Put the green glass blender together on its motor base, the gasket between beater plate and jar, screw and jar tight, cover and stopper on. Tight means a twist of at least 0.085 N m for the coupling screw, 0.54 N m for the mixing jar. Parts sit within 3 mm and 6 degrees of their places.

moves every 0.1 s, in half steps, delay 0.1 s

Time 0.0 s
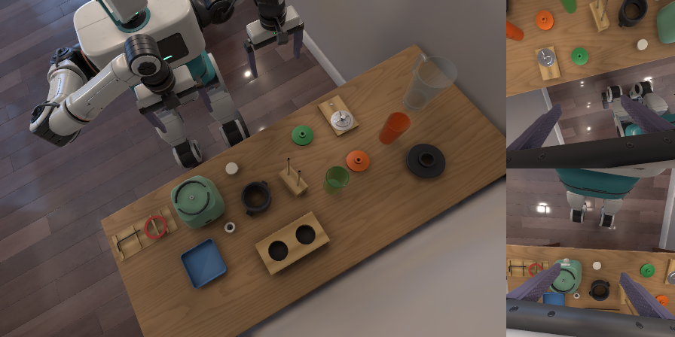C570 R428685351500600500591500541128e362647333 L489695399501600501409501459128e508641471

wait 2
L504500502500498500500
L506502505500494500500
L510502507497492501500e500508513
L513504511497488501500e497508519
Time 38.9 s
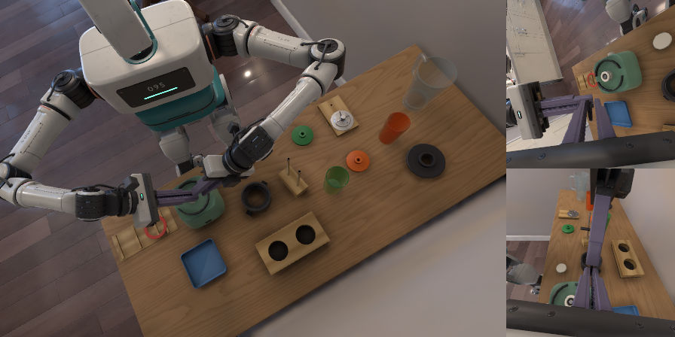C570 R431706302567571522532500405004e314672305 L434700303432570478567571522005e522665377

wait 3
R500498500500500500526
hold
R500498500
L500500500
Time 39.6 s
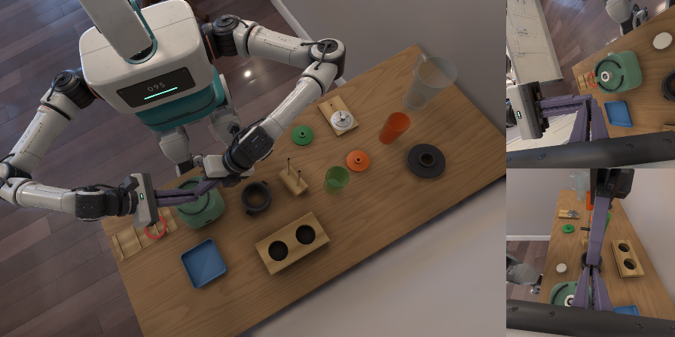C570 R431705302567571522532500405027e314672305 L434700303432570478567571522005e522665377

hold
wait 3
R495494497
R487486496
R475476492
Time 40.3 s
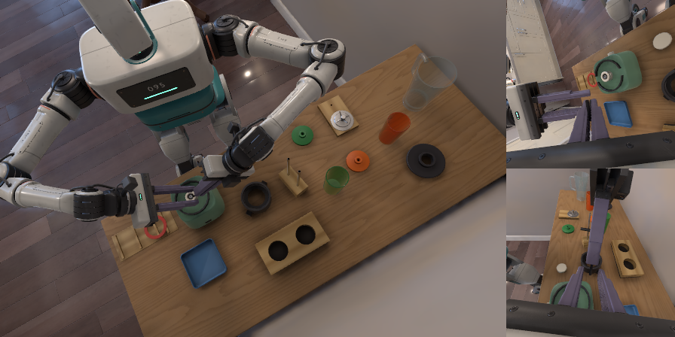C570 R430704301567571522531500405030e313671306 L434700303432570478567571522005e522665377

R461472489499500502500
R445476484498500504500 L497502501503498499500
R432484480499500506500 L495504502506494496500e496486498
R417498474497500510500 L490510502517484493500
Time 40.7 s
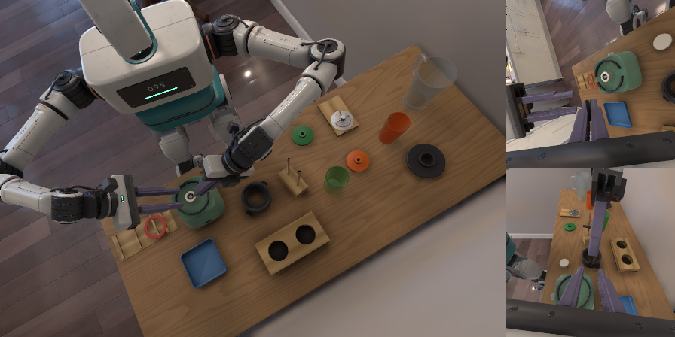C570 R418699298565573521531500405030e306670309 L434700303434571478567570525005e522663377

R408508470496500513500 L485518504526472488500
R404510468495500515500 L479526505536460482500
R406510469495498515500e466496523 L474530507543452477500
R410510469497498514500e471494522 L471532508544446475500
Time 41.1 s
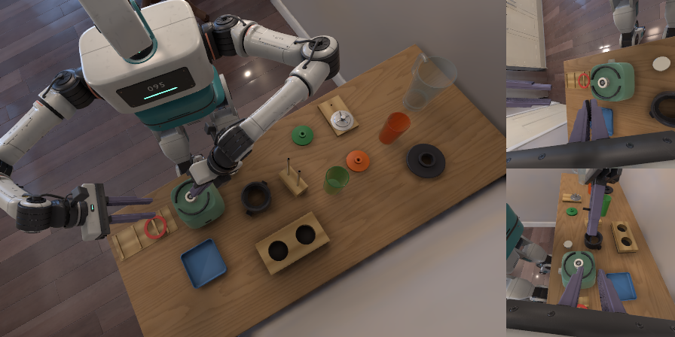C570 R397700291558580518532499405030e297670315 L429705304449584482562550560005e514653370

R420508472498500513500e474496521 L472534511540442473500
R441508480497500510500 L473534509536438473500
R463506489496500507500 L471532508532438471500e407442463
R483504494 L473532509526438470500
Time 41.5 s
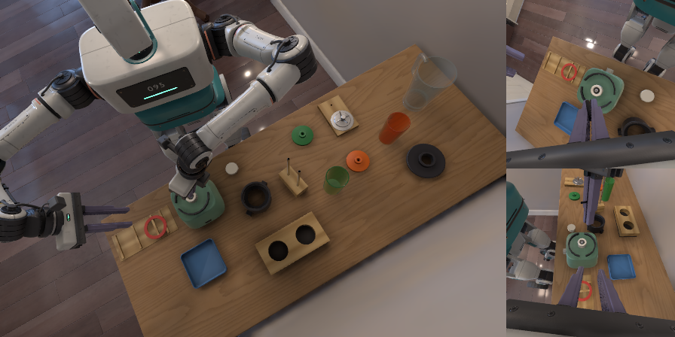C570 R384702286552584517532500405030e292670318 L422713306475596491533518593005e496640361

L473530509521438470500
L478528509515446474500
L484528505511458478500
L490526502506474487500
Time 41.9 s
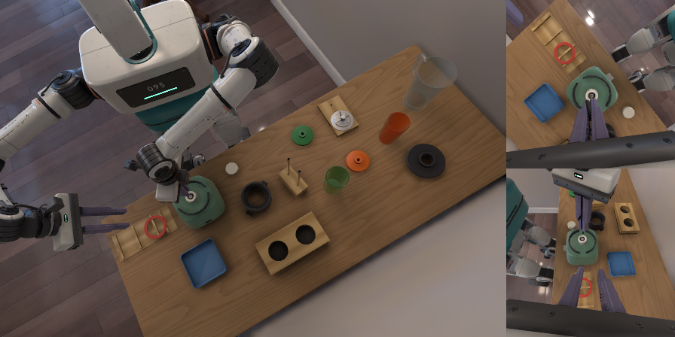C570 R383702286552584517531500405030e292670318 L417719308498600498495502600005e476634355

L496524500503488495500
L499522502501496498500
L501518503
L500514500
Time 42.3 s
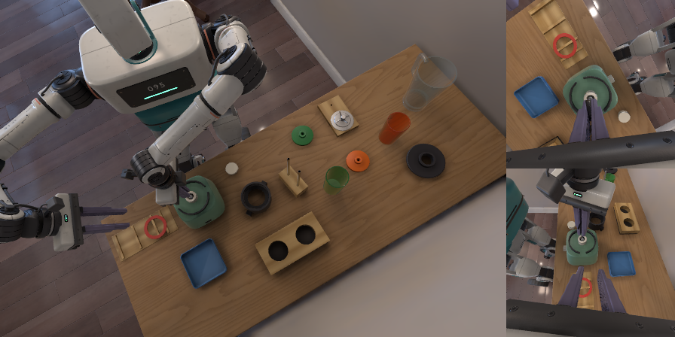C570 R383702286552584517531499405030e292670318 L417724308501600499489501599005e473635353

L500508500
L500504500
hold
hold
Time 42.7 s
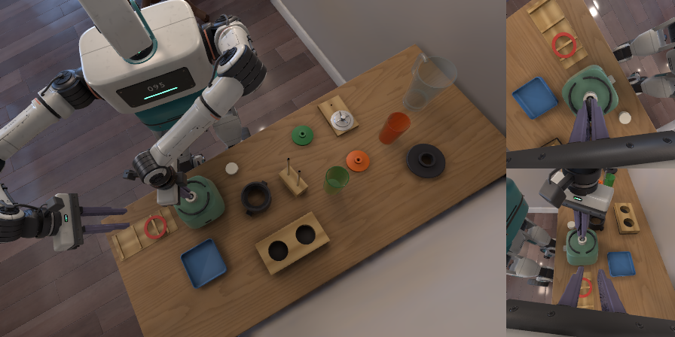C570 R383702286552584517531499405030e292670318 L417725308501600499490501599005e473636353

hold
L500502500
L500506500
L502510501
L502510501
L500508500500508500500
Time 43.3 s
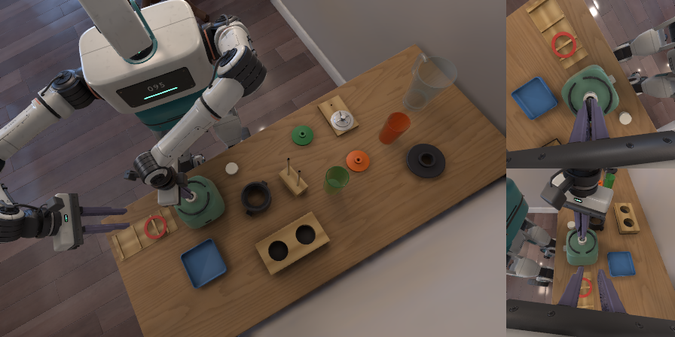C570 R383702286552584517531499405030e292670318 L417727308501600499490501599005e473636353

L500508500500524500500
L499506502500536500500
L499506502502540501500
L499506502502540501500
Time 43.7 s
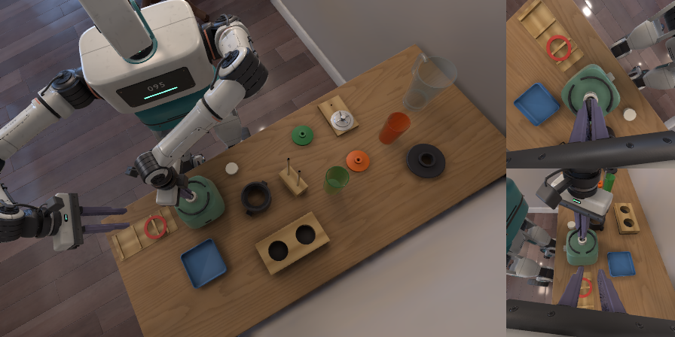C570 R383702286552584517531499405030e292670318 L417727308501600498509502600005e475638352

L499506502500540500500
L499504502500540500500
L499506502502540501500
L500506500502540501500
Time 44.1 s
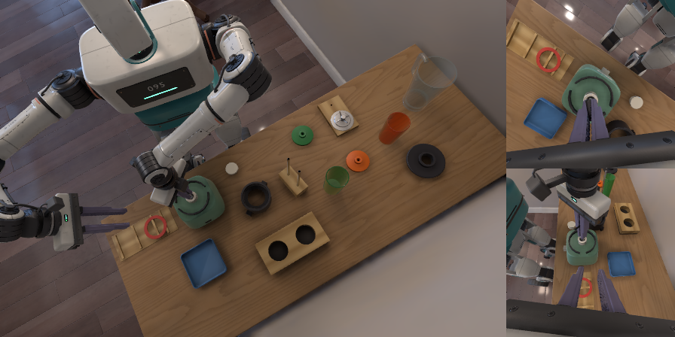C570 R383702286552584517531499405030e292670318 L417727308500600498538502592005e476640351

L499504502502538501500
L499506502500538500500
L499506502500540500500
L499504502502540501500
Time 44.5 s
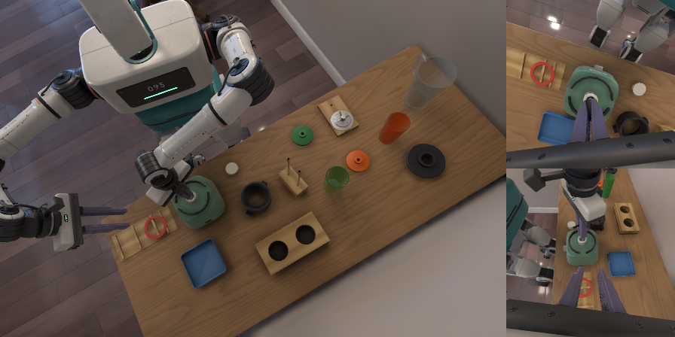C570 R383702286552584517531499405030e292670318 L417727308500600498564501577005e477643350

L500504500502540501500
L499506502500552500500
L499506502500572500500
L499506502503588499500
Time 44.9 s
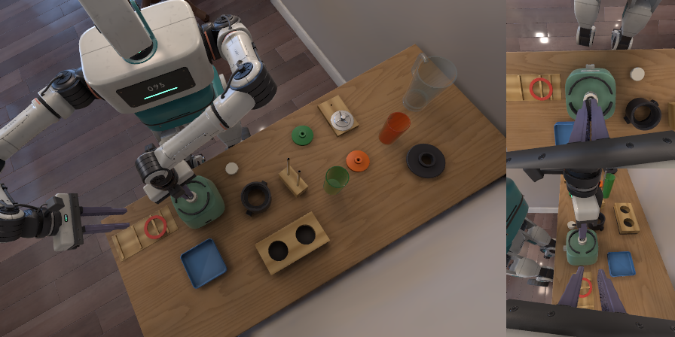C570 R383702286552584517531499405030e292670318 L417727308500600498587501549005e479646349

L500504500503592499500
L500506500502592501500
L500506500499592502500
L499500502500590500500
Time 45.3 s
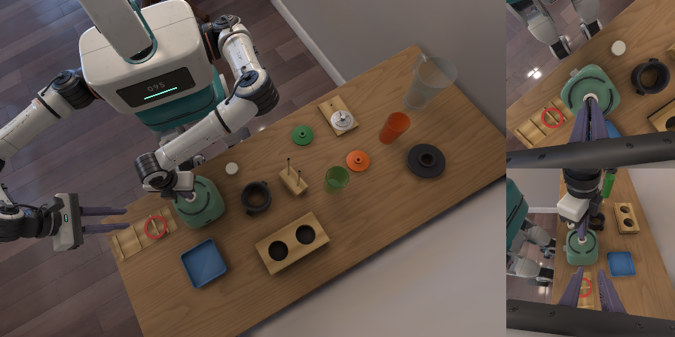C570 R383702286552584517531499405030e292670318 L418728308499600500598501481005e481651347

L500502500500590500500
L500504500502590501500
L500504500502590501500
L500506500500590500500
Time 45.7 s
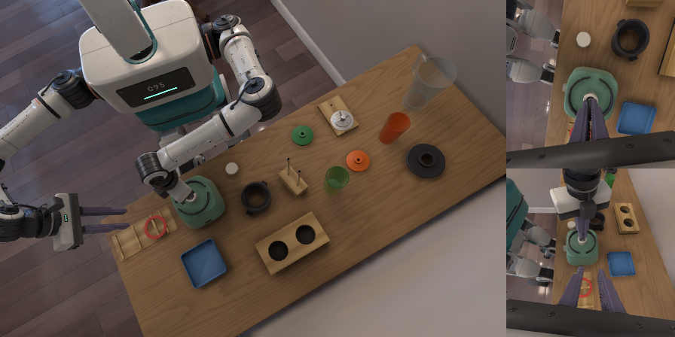C570 R383702286552584517531499405030e292670318 L418728308499600500563501422005e482655346

L500506500500590500500
L500504500500592500500
L500504500502592501500
L500506500502590501500
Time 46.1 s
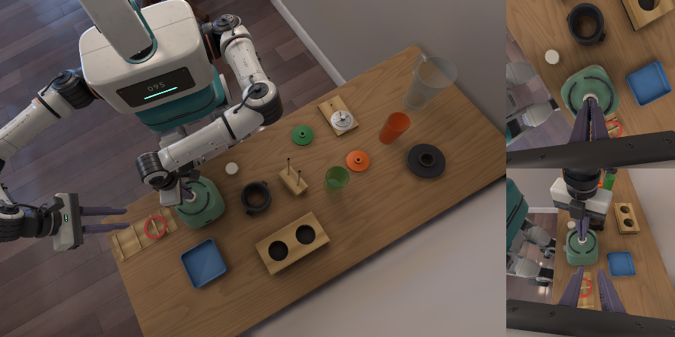C570 R383702286552584517531499405030e292670318 L417728308500600500497500400005e483659345

L500506500500590500500
L500504500500590500500
L500504500501590498500
L500506500501590498500
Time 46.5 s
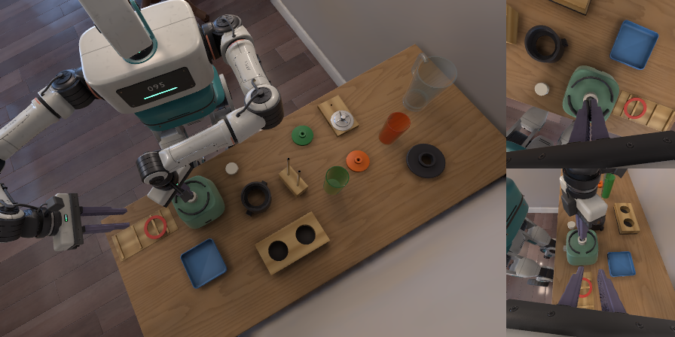C570 R383702286552584517531499405030e292670318 L417728308500600501434501425005e483662344

L500506500500590500500
L500504500502590501500
L500504500502590501500
L500506500500590500500
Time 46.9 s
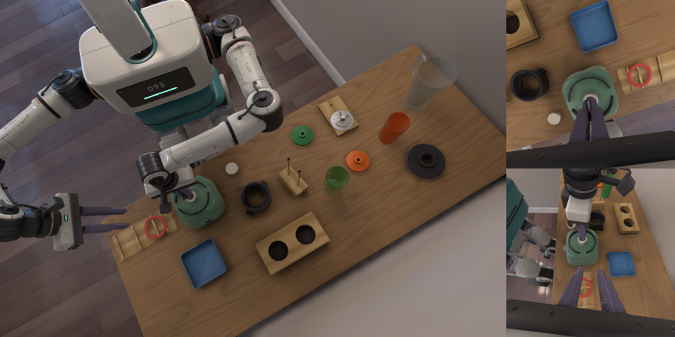C570 R383702286552584517531499405030e292670318 L417728308501600501401501485005e483665344

L499506502500590500500
L500504500500590500500
L500504500500580500500
L500504500500544500500
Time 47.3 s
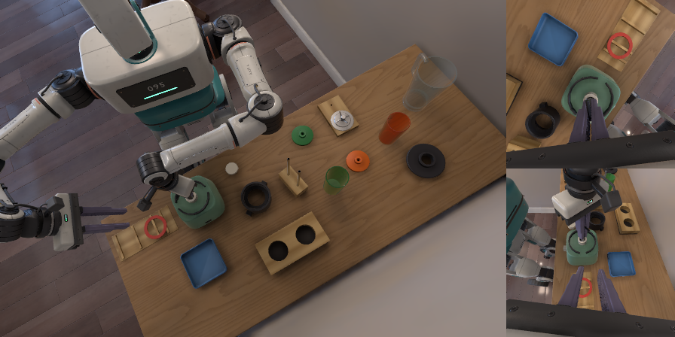C570 R383702286552584517531499405030e292670318 L417728308501600500414501551005e483667343

L500504500500512500500
hold
hold
L500494500500500500500
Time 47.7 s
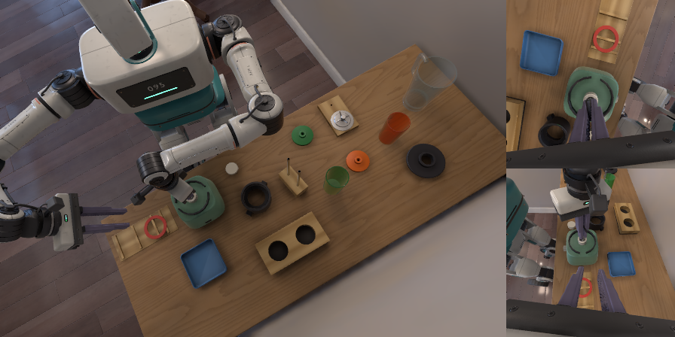C570 R383702286552584517531499405030e292670318 L417728308501600499421501561005e483667343

L500488500500492500500
L500488500500454500500
L498496499500414500500
L498500499502398501500
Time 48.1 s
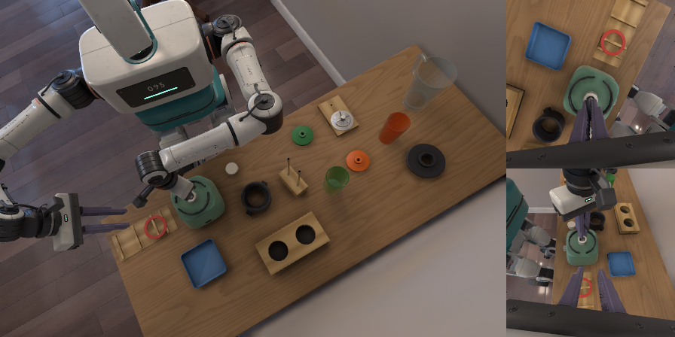C570 R383702286552584517531499405030e292670318 L417726308501600500405501531005e483666344

L500500500502396501500
L502500501500396500500
L502500501500396500500
L500500500500394500500
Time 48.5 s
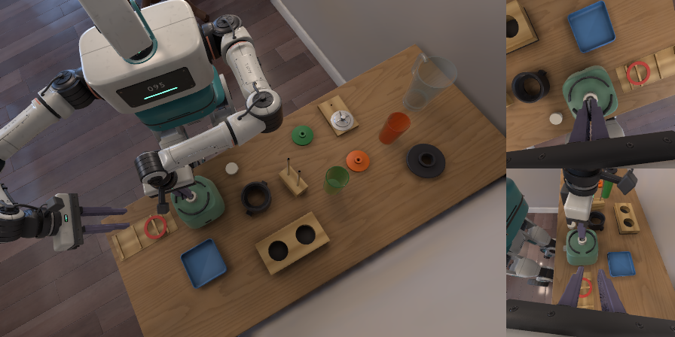C570 R383702286552584517531499405030e292670318 L417726308501600501412501453005e483664344

L500500500500394500500e498482504
L499500502500396500500
L500500500500396500500
L500500500499396502500
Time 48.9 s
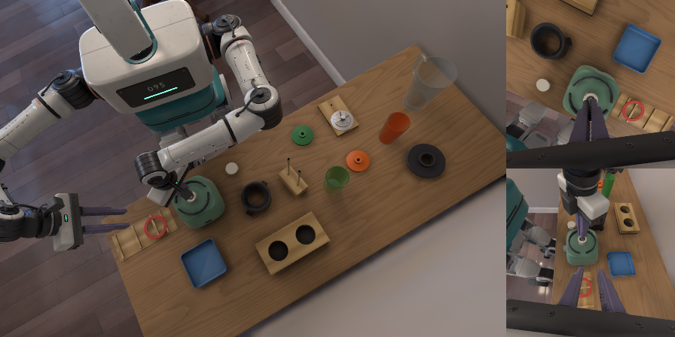C570 R383702286552584517531499405030e292670318 L417726308500600501473501404005e482660345

L500500500499394502500
L500500500500394500500
L500500500500396500500
L500500500500396500500e497478505
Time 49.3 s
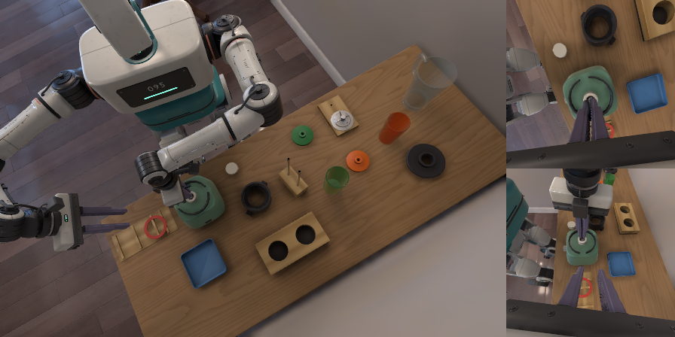C570 R383702286552584517531499405030e292670318 L417727308499600500551501414005e482658345

L500500500500394500500
L500498500500394500500
L500498500500396500500
L500500500500396500500
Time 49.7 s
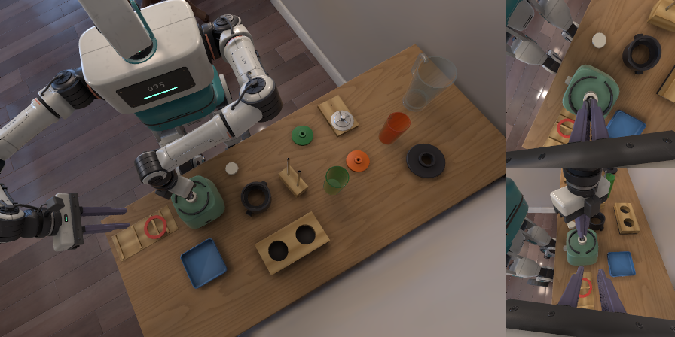C570 R383702286552584517532499405030e292670318 L418726308499600500598501478005e481653346

L499500502500396500500
L500500500500396500500
L500500500500394500500e491472509
L500500500500394500500
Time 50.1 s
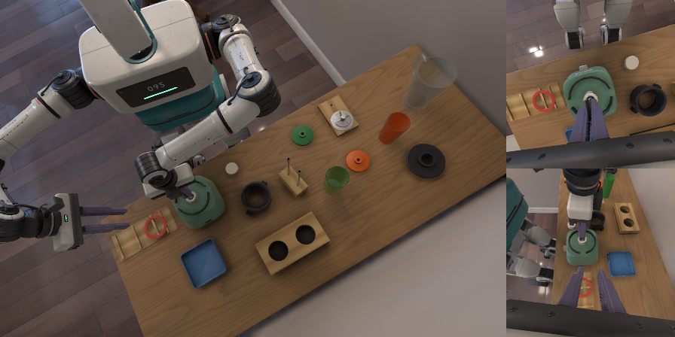C570 R383702286552584517531500405030e292670318 L417726308499600499583501556005e480648348

L500500500500396500500
L501500498500396500500
L501500498500402500500
L500504500500440500500
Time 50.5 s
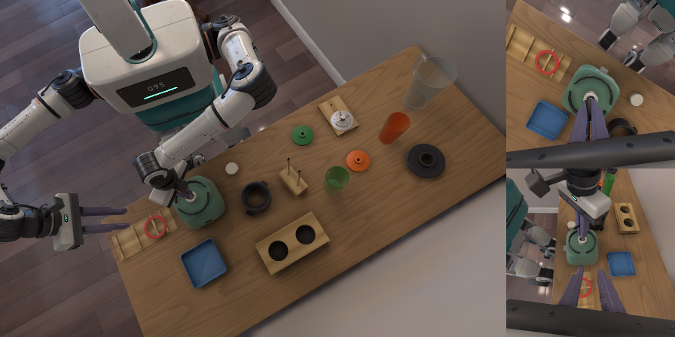C570 R383702286552584517531499405030e292670318 L417726308500600499519501598005e478643350

L500510500500480500500
hold
L501504498
hold
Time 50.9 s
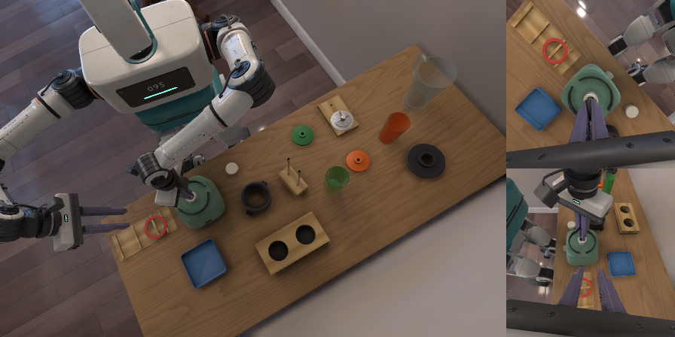C570 R383702286552584517531499405030e292670318 L417728308500600499510501599005e477643350

hold
L501500498500508500500
L501502498500540500500
L501504498498574499500
L503506499498590499500
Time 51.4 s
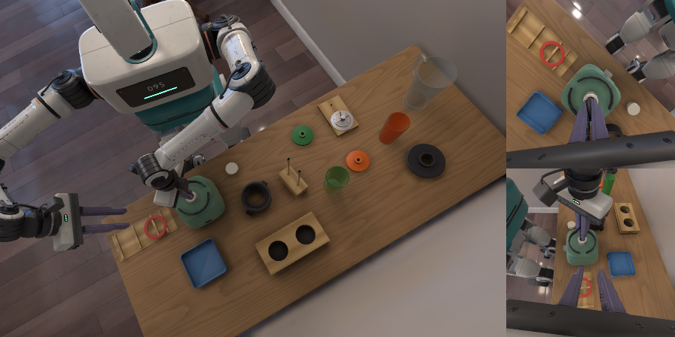C570 R383702286552584517531499405030e292670318 L417728308500600499531501595005e478645349

L503506499500592500500
L503506499500592500500
L503506499500594500500
L503506499500594500500
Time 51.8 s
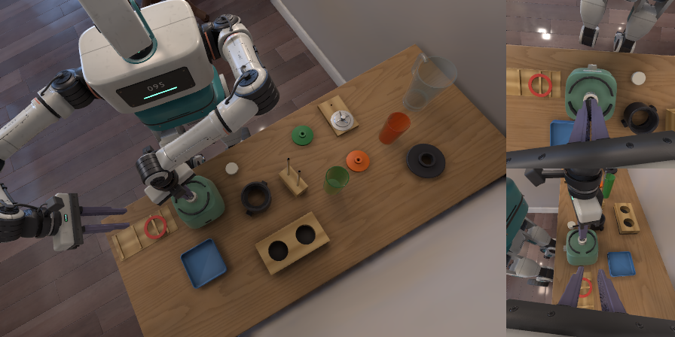C570 R383702286552584517531499405030e292670318 L417728308499600499585501552005e481650347

L503504499500592500500
L503506499498592499500
L503506499498594499500
L501504498500594500500
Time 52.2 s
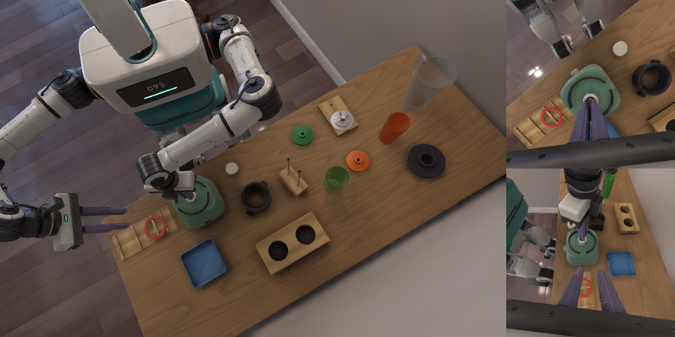C570 R383702286552584517531499405030e292670318 L418728308499600499599501483005e482654346

L501506498500594500500
L501506498500594500500
L503504499500592500500
L503504499500592500500
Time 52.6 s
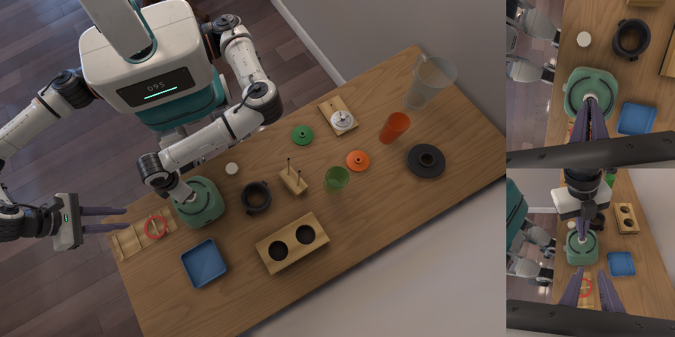C570 R383702286552584517531499405030e292670318 L418728308499600501563501422005e483658345

L501506498498594499500
L501506498498594499500
L501506498500592500500
L501504498500592500500
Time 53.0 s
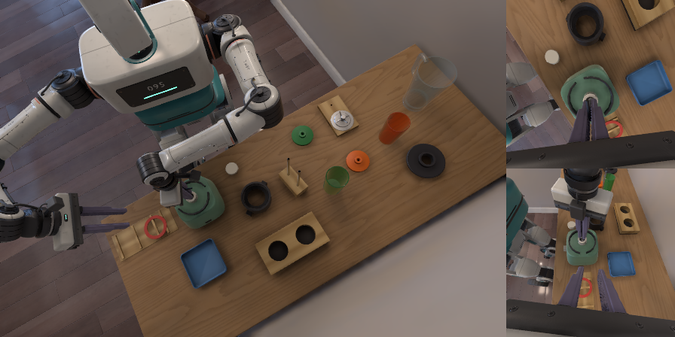C570 R383702286552584517531499405030e292670318 L417728308499600501497501400005e483662344

L501506498500594500500
L501506498498594499500
L501504498498594499500
L501504498500592500500
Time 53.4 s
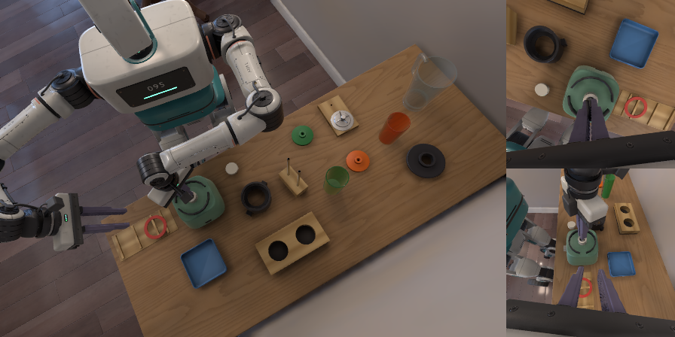C570 R383702286552584517531499405030e292670318 L417728308500600501432501426005e483664344

L501506498500592500500
L501506498498594499500
L501506498498594499500
L501506498500592500500
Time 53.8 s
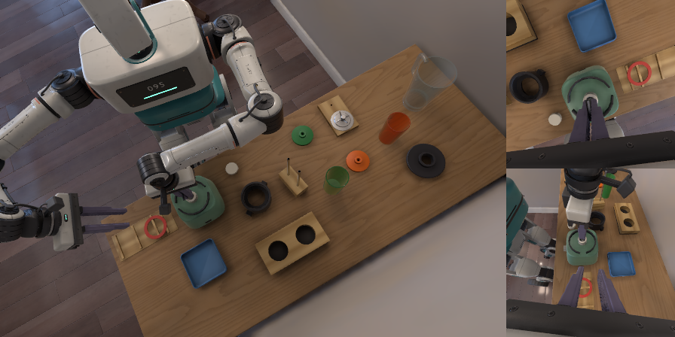C570 R383702286552584517531499405030e292670318 L417728308500600501401500489005e483667344

L501504498500592500500
L501504498498594499500
L501506498498586499500
L501506498498550499500
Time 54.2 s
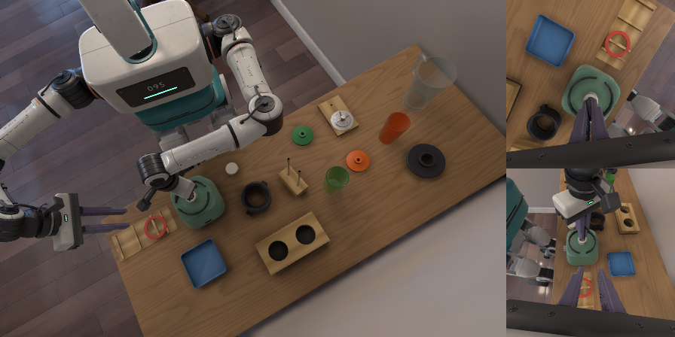C570 R383702286552584517531499405030e292670318 L417728308501600500417500556005e483669343

hold
hold
L500500500500500500500
L502494501
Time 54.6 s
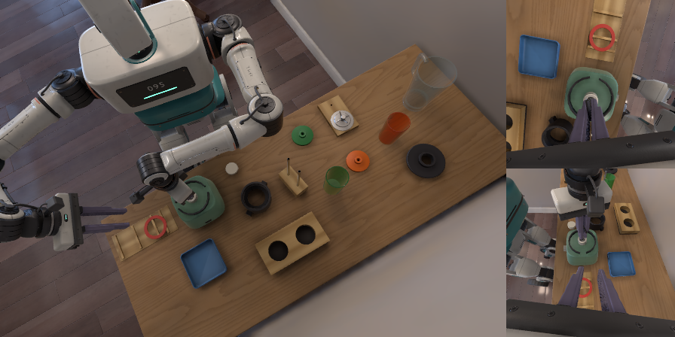C570 R383702286552584517531499405030e292670318 L417728308501600500426501567005e483669343

L502488501500494500500
L502488501500456500500
L502496501500414500500
L500500500500398500500
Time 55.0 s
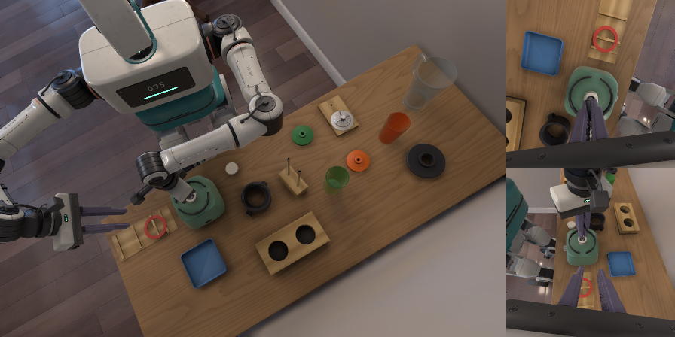C570 R383702286552584517531499405030e292670318 L417726308501600500412501547005e484667344

L500500500500396500500
L500500500500396500500
L500500500500396500500
L500500500502394501500
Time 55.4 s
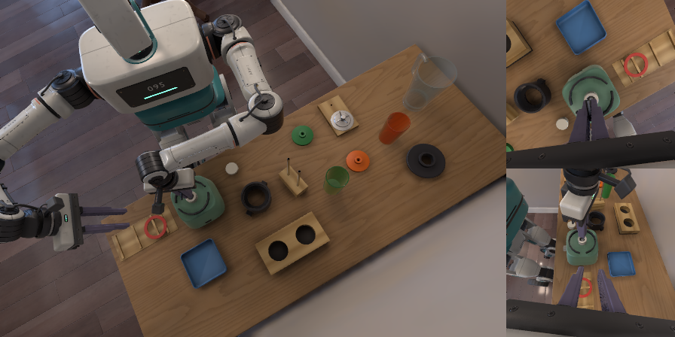C570 R383702286552584517531499405030e292670318 L417727308501600500405501469005e483665344

L500500500502394501500
L500498500500396500500e500480504
L500498500498396499500
L500500500500396500500
